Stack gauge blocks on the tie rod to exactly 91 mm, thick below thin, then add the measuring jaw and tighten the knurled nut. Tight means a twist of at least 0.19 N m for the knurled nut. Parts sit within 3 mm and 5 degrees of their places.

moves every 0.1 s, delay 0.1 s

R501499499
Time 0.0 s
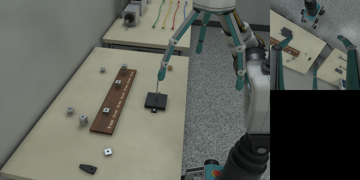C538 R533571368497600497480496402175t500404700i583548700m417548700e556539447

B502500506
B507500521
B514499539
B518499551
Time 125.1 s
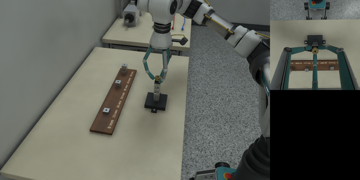C538 R519631447496600498432496427027t500480699i517510700m483510699e561580522

R501499499501518500500t500504500i499500499m499500500
R501499499501530500500t500504501m499500500
R501499499501542500500t500499500i497499499m502498499
R501498498500556501500t500506497i487493496m513492496e506491502
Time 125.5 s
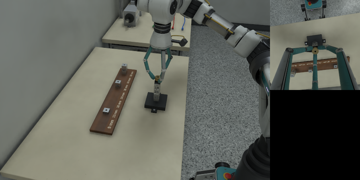C538 R519631447496600499421496439023t500485700i516509699m483510700e561579522

R501499498500566501500t500514494i478487492m521488492
R501498498500573501500t500520492i472486488m525485489e509485503
R501499499500576500500t500513496i480491493m517490494
R501498498500577500500
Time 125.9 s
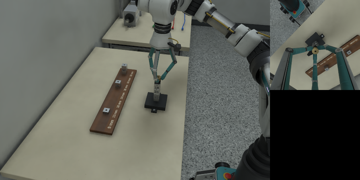C538 R519631448496600502401496489018t500486698i515507699m486508699e563576522

R501498499500577500500t500514495i477489491m519489492e509486501
R501498499500577500500t500512496i479491492m516490493
R501498499500578500500t500514495i477489491m519489492e512481500
R501498499500578500500t500513495i478490491m517490493
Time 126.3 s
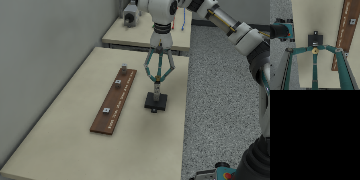C538 R520631448499600504424496564018t500486698i515507699m487508699e565571521

R501498499500578501500t500515495i475489490m520488492
R501498499500577501500t500518493i472488488m522487490
R501498500500577500500i471487487m523486489e511483498
R501498500500577500500
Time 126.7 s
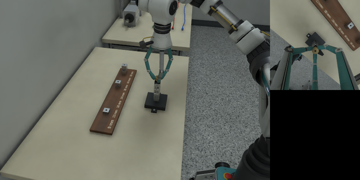C538 R521631447502600504496496600018t500486698i515507699m487508699e568565520

R501498500500578500500m523487490
R502498499500578500500e512481495
R502498499500578500500
R502498499500578500500
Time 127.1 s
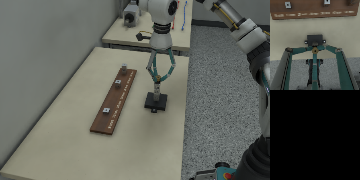C538 R521631446504600501577496563018t500485698i515506699m487507699e572559519

R502498499500577500500e513479491
R502498499500577500500
R503497499500577500500e509486494
R503498499500578500500e505492496
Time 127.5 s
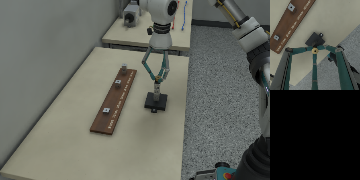C538 R520631445503600497599496486018t500485698i514506699m486506699e576552516

R503498499500578500500e502498500
R503498499500577500500m524489490e499501500
R503498498500577500500e500500500
R503498498500577500500e499501500
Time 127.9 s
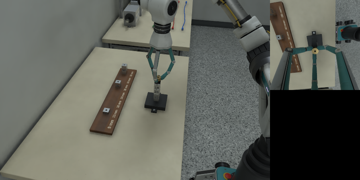C538 R519631445500600496557496418018t500485698i514507699m486506699e578550515

R503498498500578500500t500518494i473487488m526489489e501498499
R502498498500577500500
R502498498500574500500
R502498498500554500500
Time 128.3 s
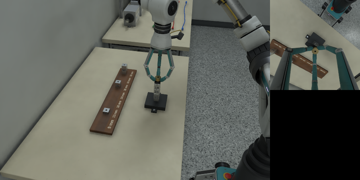C538 R518631446497600497478496402018t500486698i514507699m486507699e578549514

R502498498500532500500
hold
hold
Ri473485488m526489489
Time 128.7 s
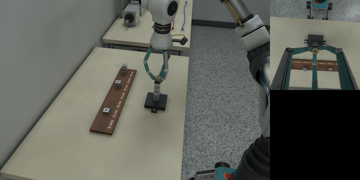C538 R519631447496600499437496423018t500486698i514507699m486507699e580546512

hold
R501498498500499500500t500513496i479489492m520491492
R501498498500494500500t500504499i493496498m507497498
R501499498500486500500t500499500i500501500m499500500
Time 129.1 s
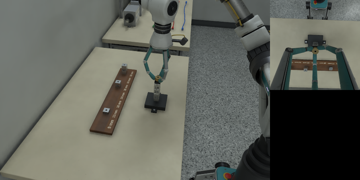C538 R519631447496600499436496423018t500486698i514507699m486507699e580546512

R501499498500468500500t500499500i501501500m499501500
R500499498500450500500t500499500i502501500m499501500
R500499499500436500500t500499500m500502500e487521511
R500499499500429500500
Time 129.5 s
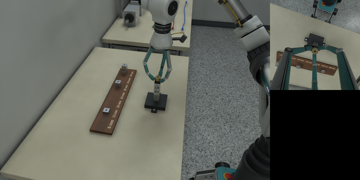C538 R519631446496600497466496406024t500483699i516509699m482508700e578548514

R501499499500427500500t500499499
R501499499500426500500
R501499499501426500500e487522509
R501499499501426500500i501500500
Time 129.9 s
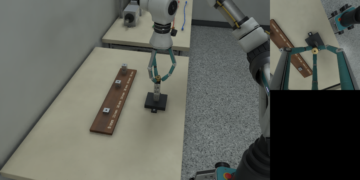C538 R519631445500600495541496409025t500482698i516509699m483509699e574555517

R501499498501426500500t500500501i501501500m499500500
R501499498500426500500e490520508
R501499499500426500500
R501499499500426500500
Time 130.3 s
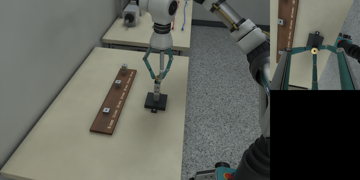C538 R520631445503600497594496465026t500481699i517510700m482509700e571561519

R501499499500426500500
R501499499500426500500e491519505
R501499499500426500500
R501499499500426501500
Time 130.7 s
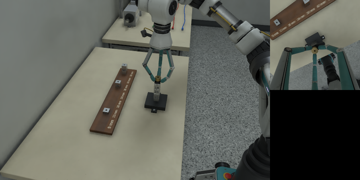C538 R521631446505600499591496542027t500481699i517510700m482509700e567567521

R501499498500426500500e491518503
R501499498500426500500
R501498498500425500500
R500499498500425500500e492516501
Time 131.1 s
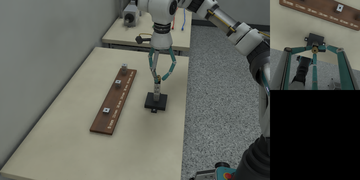C538 R522631447504600503534496594026t500481699i517510700m482509700e565572522

R500500499500425500500t500499500m500501500
R501499499500426500500
R502499499500426501500e496513503
R502499498500426501500t500499500i501500500e500505503
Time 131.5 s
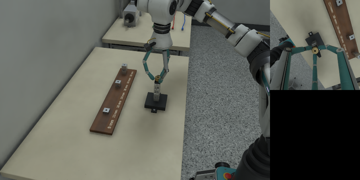C538 R521631448501600504457496590027t500481699i517510700m482510700e562577522

R501499499500426500500e500502501
R501498499500429500500
R501498499500448500500
R501499499500469500500
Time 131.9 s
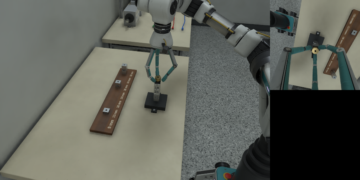C538 R520631448497600503406496534028t500480699i518510700m482510700e562578522

hold
R501499498
hold
hold
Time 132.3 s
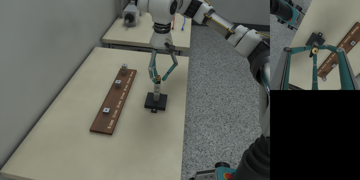C538 R520631448497600502401496517028t500480699i518510700m482510700e561579522

R501499499500502500500t500501501i497499500m503499500
R501499499500505500500t500504501i495498500m505498500
R501499499500511500500t500504500m504497500
R501499498501518500500t500506500i499500500m500499500
R501499499501530500500t500506500
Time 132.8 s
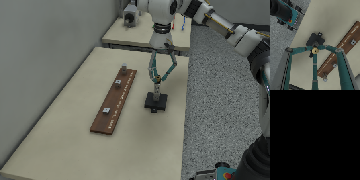C538 R520631448497600502402496521022t500483700i516509700m485509700e561579522

R501499499501542500500t500501499i497499499m503498499e505491501
R500499499500555500500t500508496i485492494m515491494
R500499499500564501500t500517493i474487489m525485489
R500499499500570501500t500523491i468485486m530482486e509487501
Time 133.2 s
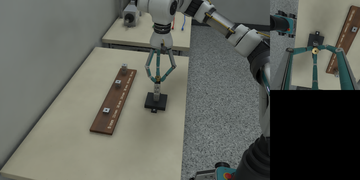C538 R520631448498600504417496556020t500485699i516507699m486509699e562577521

R501498499500572501500i468487486
R501498500500573500500
R501498500500574500500e510484500
R501498500500574500500i468488486
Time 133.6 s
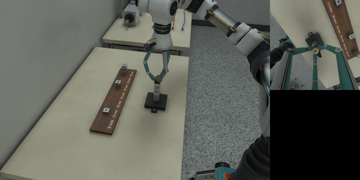C538 R521631447501600504477496597018t500486698i515506699m487508699e564573521

R501498500500574500500
R501498500500574500500
R502498500500574500500i468490486e509484497
R502498500500574500500
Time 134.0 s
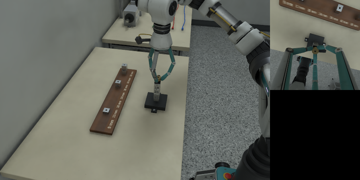C538 R521631446504600502553496585017t500486699i515506699m487508699e567568521

R502498500500573500500
R503498499500573500500e510482495
R503498499500573500500
R503498499500574500500i468491487
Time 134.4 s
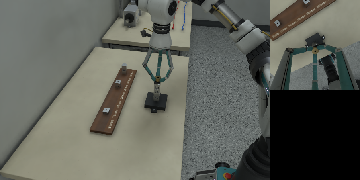C538 R521631445504600498597496523017t500486699i514506699m486508699e570562520

R503498499500574500500e511481493
R503498498500574500500
R503498498500574499500
R503498498500574499500i467492487m528481486e511480490
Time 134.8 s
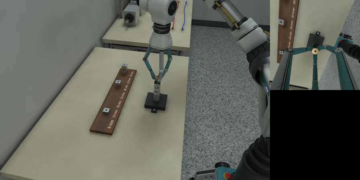C538 R520631445502600496585496447017t500486698i515506699m487509699e574556518

R503498498500571499500i466494487m528479486e508485492
R503498498500559500500e504493496
R501499498500480500500t500521492i464497487m526476486e495508504
R501499498i464499487m524474486
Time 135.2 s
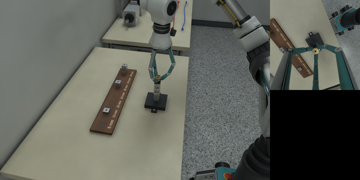C538 R519631446499600496527496404018t500487698i516503699m489512699e577551515

R501499498500456500500i463500487m523472486
hold
Ri466495487m528477485
R500499497500500500500t500524490i463491484m536475481
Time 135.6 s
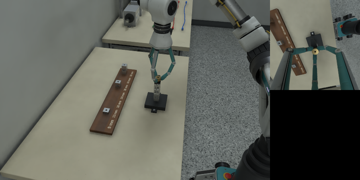C538 R519631446500600495553496415017t500487698i513507699m484508699e576553516

R500498497500509500500t500525489i462490483m538475479
R500498497500516500500m536476481
R500498497500520500500t500525490
R500498496500522500500
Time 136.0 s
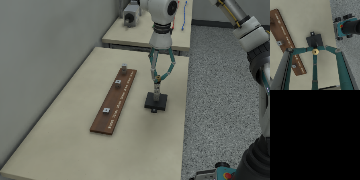C538 R519631446500600495550496414017t500488698i513507699m485509699e576552516

R500499496500522500500i460492482m535473480
R501499497500523500500
R501498497500523500500t500524491i459495483m533470481
R501498497500521500500i458497483m531468481e500501501
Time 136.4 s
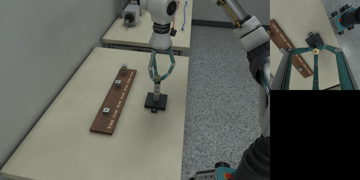C538 R519632446499600495529496405017t500488698i515504699m488512699e577551515

R501499498500497500500e499503503
Ri457499482m530467480
hold
hold
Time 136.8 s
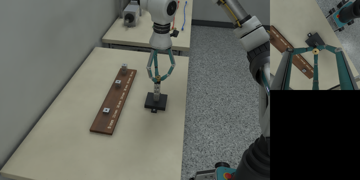C538 R519631446499600495522496403017t500488698i514505699m487511699e577550515

hold
Rt500518494i469492488m525476487
Rt500506498i489499497m509491497
Rt500499500i500501500m499500500
